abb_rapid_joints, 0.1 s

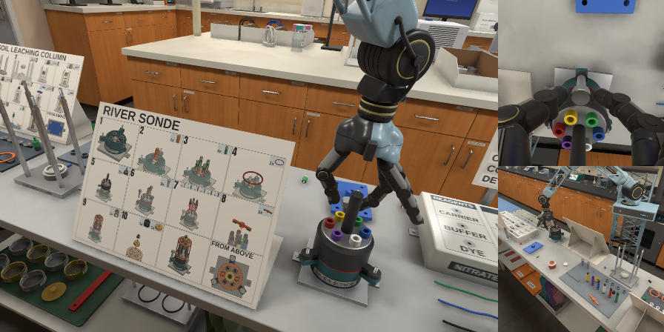R joints 42 51 -17 91 20 42 32, 496 -585 134, -1 2 -100, -18 -98 -2, 31, tips 0 -28 176, 30 119 161, 0 26 178, -30 120 161. Torso joints 605. Base. Camera 3 -413 480, 86 6 -51, 11 -99 6
MoveAbsJ [41.9,50.6,-17.0,91.0,20.1,42.4,32.1], vmax, fine, tool0;
g_MoveTo 30.9;
Set_thumb [0.0,-28.0,175.6];
Set_index [30.3,119.3,161.3];
Set_middle [0.0,26.2,177.8];
Set_ring [-30.3,119.9,161.1];
Set_torso [605.1];
Set_base [0.0,0.0,0.0];

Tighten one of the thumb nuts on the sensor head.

MoveAbsJ [41.5,50.6,-17.1,91.6,20.1,41.2,32.2], vmax, fine, tool0;
g_MoveTo 31.8;
Set_thumb [0.0,-28.9,175.5];
Set_index [30.3,123.5,157.9];
Set_middle [0.0,26.4,177.7];
Set_ring [-30.3,123.9,158.1];
